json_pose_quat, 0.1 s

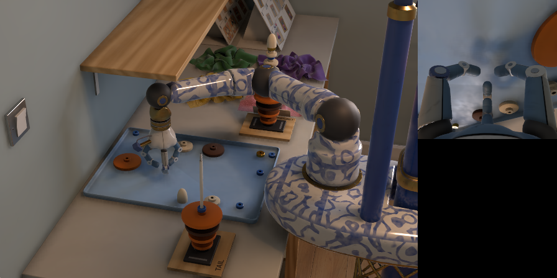R 572 -49 19, -1 1 -100, 50 -87 -1, 28, tips 0 -22 132, 19 11 132, -19 11 132. Base. Camera -99 1492 1184, 27 -80 -54, -95 -32 -1
{"arm": {"position": [0.572, -0.049, 0.019], "rotation": [0.004, -0.966, -0.257, 0.006], "gripper": 0.028, "thumb": [0.000, -0.022, 0.132], "index": [0.019, 0.011, 0.132], "middle": [-0.019, 0.011, 0.132]}, "base": [0.000, 0.000, 0.000]}

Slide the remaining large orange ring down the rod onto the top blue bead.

{"arm": {"position": [0.587, -0.051, 0.020], "rotation": [0.002, -0.966, -0.257, 0.001], "middle": [-0.019, 0.010, 0.132]}}
